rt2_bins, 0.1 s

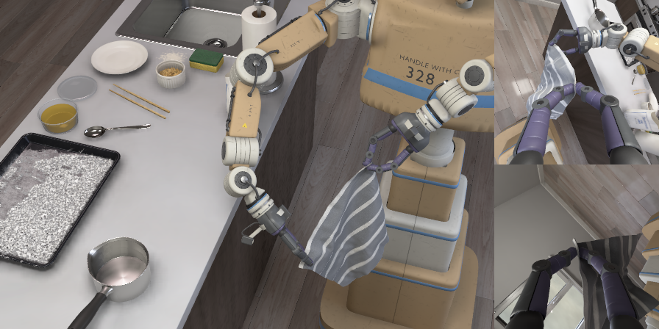R 559 -220 957, 28 77 -57, -73 -22 -65, 0, tips 0 -6 147, 0 9 148. L 378 -129 1125, 40 -65 -64, -36 -76 54, 0, tips 0 4 147, 0 -9 147. Camera 1513 -12 2239, -66 -24 -71, -32 95 -2

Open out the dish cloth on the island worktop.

0 134 117 131 120 118 125 255 128 128 128 128 128 128 129 118 123 122 120 120 255 128 128 128 128 128 128
